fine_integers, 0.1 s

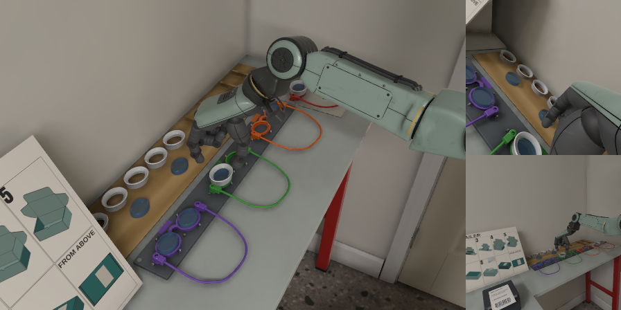R 572 -7 808, 1 3 -100, 96 29 2, 36, tips 20 18 149, 19 94 150, 8 52 89, -13 49 80. Base. Camera 218 587 1428, 36 -66 -66, -88 -47 0
57176,-707,80835,-18674,-25202,-459,3553,1967,1833,14875,1947,9357,15003,770,5233,8941,-1349,4860,7992,0,0,0

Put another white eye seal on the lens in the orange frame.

58649,-1278,81176,-20066,-23949,-1154,3578,1982,1853,14876,1941,9329,15004,769,5236,8954,-1350,4860,7965,-5,0,1
